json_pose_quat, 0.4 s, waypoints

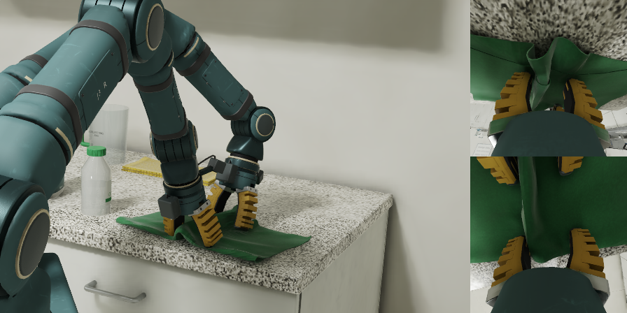R 438 332 895, 27 19 -94, 58 -82 0, 58. L 524 391 897, -30 -21 -93, 58 -82 0, 49. Camera 44 -948 1357, 33 91 -23, 94 -33 5
{"right": {"position": [0.438, 0.332, 0.895], "rotation": [0.050, -0.940, -0.299, -0.158], "gripper": 0.058}, "left": {"position": [0.524, 0.391, 0.897], "rotation": [0.057, 0.936, 0.298, -0.177], "gripper": 0.049}}

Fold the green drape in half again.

{"right": {"position": [0.436, 0.329, 0.891], "rotation": [0.050, -0.940, -0.299, -0.157], "gripper": 0.043}, "left": {"position": [0.522, 0.390, 0.896], "rotation": [0.058, 0.936, 0.298, -0.179], "gripper": 0.035}}
